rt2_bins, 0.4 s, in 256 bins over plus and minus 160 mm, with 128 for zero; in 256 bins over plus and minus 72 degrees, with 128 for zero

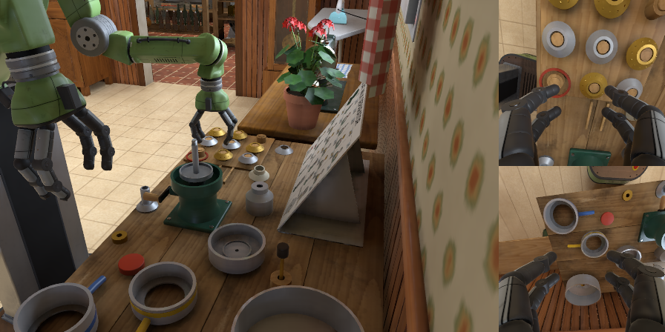R 474 -267 272, 18 1 -98, -6 100 0, 72, tips 18 -44 147, 18 44 147, -18 44 147, -18 -44 147. L 371 311 72, 1 1 -100, 96 28 1, 64, tips 19 40 146, 18 -40 146, -18 -39 146, -18 39 147. Base. Camera 924 -623 574, -37 79 -48, 90 43 1

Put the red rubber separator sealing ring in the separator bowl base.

0 128 128 128 128 128 128 110 128 128 128 128 128 128 128 128 128 128 128 128 91 120 101 128 128 128 125 128 128 128 128 128 128 128 128 128 128 128 128 128 128 128
